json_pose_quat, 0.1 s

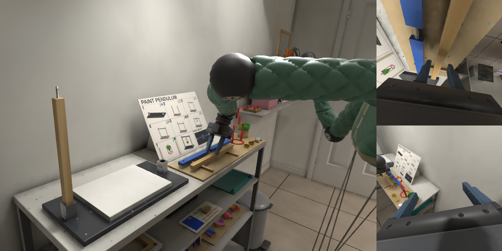R 573 -518 407, 84 43 -34, 54 -76 36, 110. L 704 163 60, 10 49 -87, -98 21 0, 39. Base. Camera 379 1115 465, 41 -87 -28, -90 -44 6
{"right": {"position": [0.573, -0.518, 0.407], "rotation": [0.024, -0.743, -0.345, -0.574], "gripper": 0.110}, "left": {"position": [0.704, 0.163, 0.060], "rotation": [0.201, -0.607, 0.751, 0.163], "gripper": 0.039}, "base": [0.000, 0.000, 0.000]}

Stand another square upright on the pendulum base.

{"right": {"position": [0.573, -0.517, 0.407], "rotation": [0.023, -0.742, -0.345, -0.574]}, "left": {"position": [0.706, 0.168, 0.041], "rotation": [0.201, -0.607, 0.752, 0.162]}}
